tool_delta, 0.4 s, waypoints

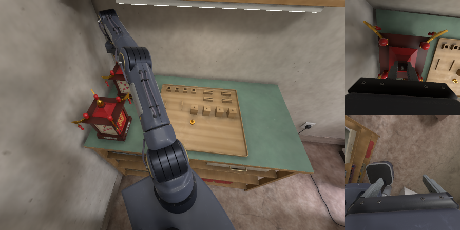R 545 375 -307, 0 100 0, 47 0 -88, 110. L -274 505 702, 0 100 -1, 99 0 -11, 23. Base. Head 62 55. Camera 723, 0 82 57, 100 0 0

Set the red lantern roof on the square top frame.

R500500500500500500500 L501500505500500500478 B500500500
